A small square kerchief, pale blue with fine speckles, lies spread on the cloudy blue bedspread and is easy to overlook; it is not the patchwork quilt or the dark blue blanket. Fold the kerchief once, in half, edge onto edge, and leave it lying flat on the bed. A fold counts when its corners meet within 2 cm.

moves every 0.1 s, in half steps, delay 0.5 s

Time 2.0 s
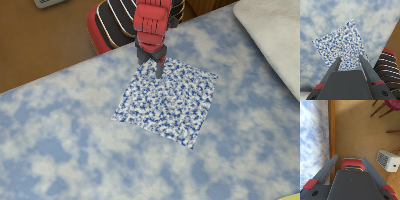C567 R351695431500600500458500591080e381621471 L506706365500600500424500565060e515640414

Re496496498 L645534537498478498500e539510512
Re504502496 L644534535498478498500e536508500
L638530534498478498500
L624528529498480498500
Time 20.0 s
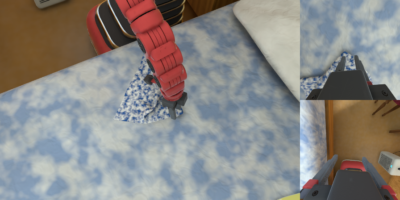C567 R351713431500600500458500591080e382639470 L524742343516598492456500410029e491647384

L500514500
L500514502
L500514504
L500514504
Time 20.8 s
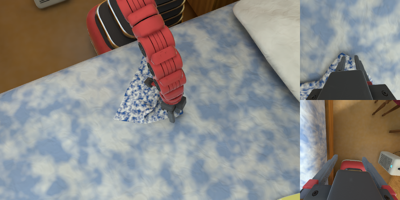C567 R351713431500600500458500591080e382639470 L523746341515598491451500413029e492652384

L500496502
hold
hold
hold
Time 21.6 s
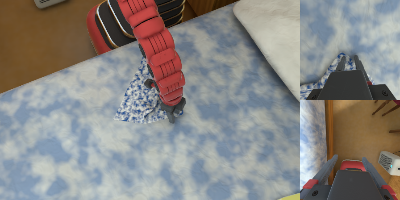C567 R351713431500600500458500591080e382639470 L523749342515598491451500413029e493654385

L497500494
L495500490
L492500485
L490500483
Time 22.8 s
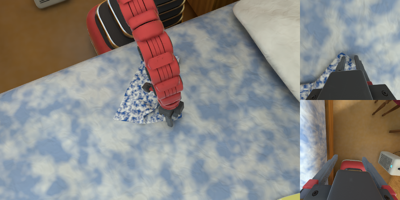C567 R351713431500600500458500591080e382639470 L521749338515598492452500413029e494657384

hold
L498500502
L498500502500500500495
L500500504
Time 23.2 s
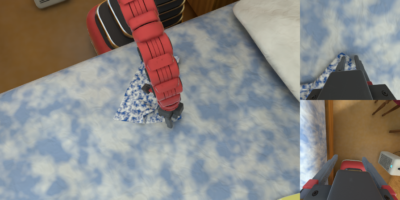C567 R351713431500600500458500591080e382639470 L521749337515598491452500413029e494657383

L501500506500500500492
hold
L501502508498500502494
L499504510495500507500e504506516
L501500510487500509497
L501500510481500512500
L503498508477500512497
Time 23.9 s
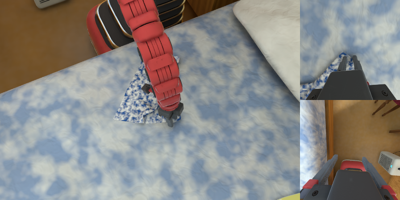C567 R351713431500600500458500591080e382639470 L521749337516598492452500413020e494657383

Le501498526
L505500506488500505497
L505500506
L505500506
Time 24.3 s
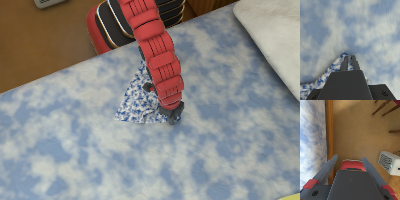C567 R351713431500600500458500591080e382639470 L521749338513599488452496413012e494656386

hold
L505502508
L505502508
L505502508
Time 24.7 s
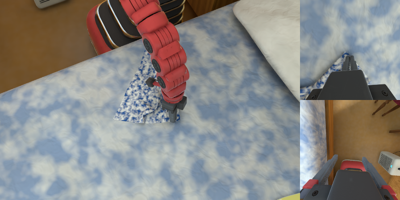C567 R351713431500600500458500591080e382639470 L522748339508598480452486413003e494656389

L505500508
L505498508
L505490508
L505480510
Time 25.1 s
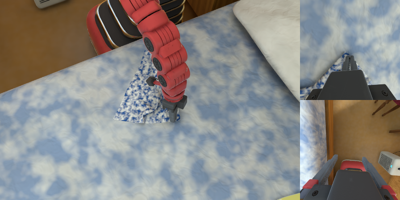C567 R351713431500600500458500591080e382639470 L522748339508598479452486414003e494656390

L505468510
L505460512
L505466512
hold
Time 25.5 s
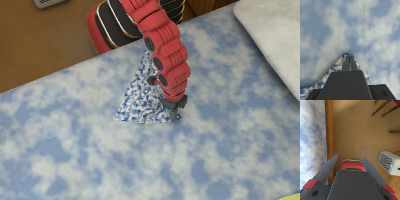C567 R351713431500600500458500591080e382639470 L522748340508598479452486413003e494655390

hold
hold
hold
hold
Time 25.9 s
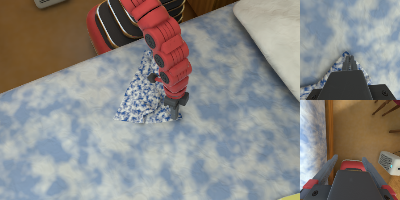C567 R351713431500600500458500591080e382639470 L523745341508598479452486414003e493651390

Le501514510
Le504524516
Le507532523
L500498504e513536527
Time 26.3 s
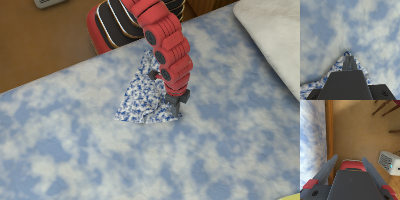C567 R351713431500600500458500591080e382639470 L523743342508598480452486413003e493650391

Le517534526
Le525536528
Le527534529
Le531534529
Le531530527
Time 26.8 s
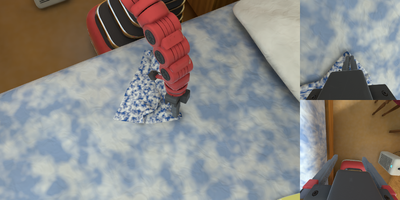C567 R351713431500600500458500591080e382639470 L523743342508598480452486413003e494653393

L499496506500502500500e537530524
L501478508500506500500e542518532
L504460518504514502500e556510532
L497436524506522501500e562500536
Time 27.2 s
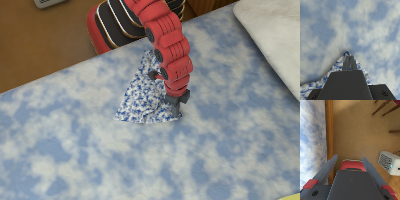C567 R351713431500600500458500591080e382639470 L524742341508598480452486413003e497658398

L487420532510530503500e560490532
L468414538512536503500
L447414536514540503500
L422430524514540503500
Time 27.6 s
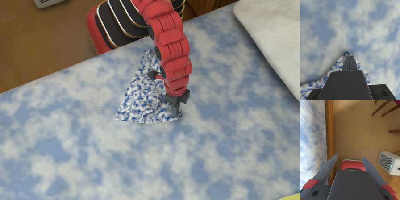C567 R351713431500600500458500591080e382639470 L523741342509598480451487414003e503662402

L403448510514538503500
L387470498514538503500
L383490494514536503500
L384516490512536503500
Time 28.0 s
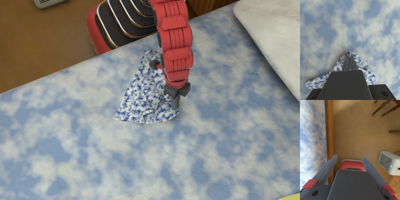C567 R351713431500600500458500591080e382639470 L521730346506598483439490421003e511660407

L390540491512536501500
L397562493512534501500
L405574494512532501500
L411576495510530501500
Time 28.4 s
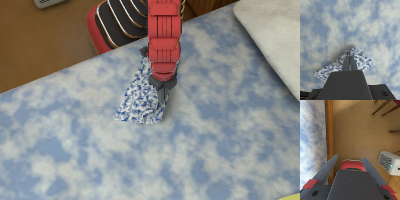C567 R351713431500600500458500591080e382639470 L507723348503599489425495435003e506657404

L419572495508526499500
L427562496504518500500
L439554498
L452544499
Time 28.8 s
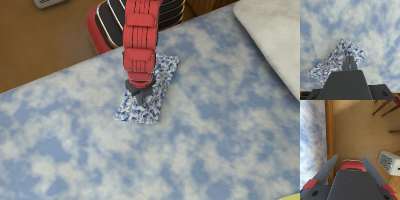C567 R351713431500600500458500591080e382639470 L491729346501600496414498449003e493661398

L464530498
L478518500
hold
hold
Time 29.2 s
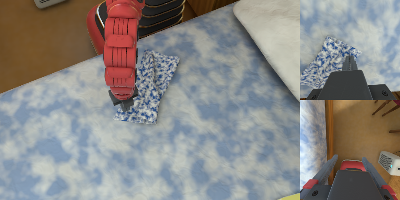C567 R351713431500600500458500591080e382639470 L478741345500600501408500460003e480664394

hold
hold
L497498494
L497500490500500500522
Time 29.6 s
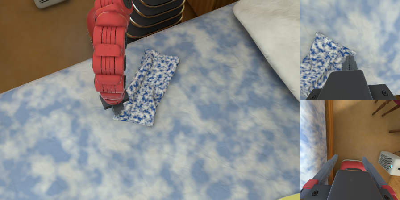C567 R351713431500600500458500591080e382639470 L473746345500600501408500461003e476665393

hold
hold
hold
L500494502
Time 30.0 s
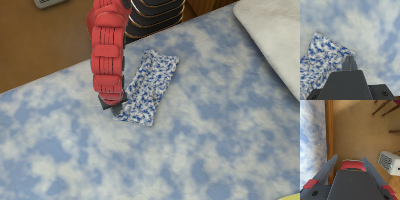C567 R351713431500600500458500591080e382639470 L472746345500600500408500461003e475665393

L498476502
L494454503
L483426508
L467408514500502500536
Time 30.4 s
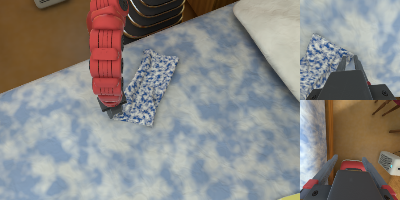C567 R351713431500600500458500591080e382639470 L472747343500600500408500461025e473664391

L450406523
L438414525
Re498494498 L434438527e483476508
Re498494498 L440460526e477478507
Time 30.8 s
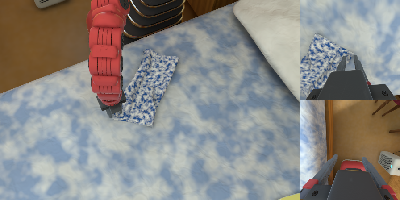C567 R351713431500600500458500591080e382639470 L471742343500600500408500461025e475663392

Re496494498 L458478519e478482504
Le484488502
hold
hold
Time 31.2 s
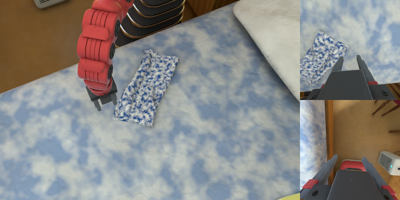C567 R351713431500600500458500591080e382639470 L463729346501600499408500462057e476660395

hold
hold
hold
hold
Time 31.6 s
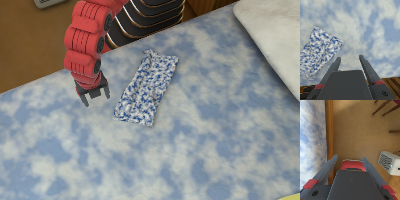C567 R352713431500600500458500591080e382639470 L458727349500600500408500462061e474658395

hold
hold
hold
hold
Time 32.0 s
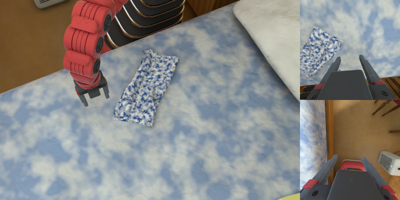C567 R351713431500600500458500591080e382639470 L458727348500600500408500462061e474658395

hold
hold
hold
hold
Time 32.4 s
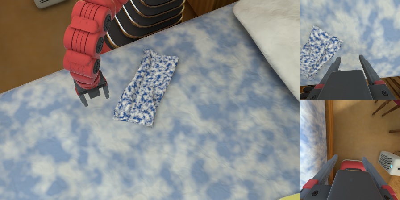C567 R351713431500600500458500591080e382639470 L458727348500600500408500462061e474658395

done
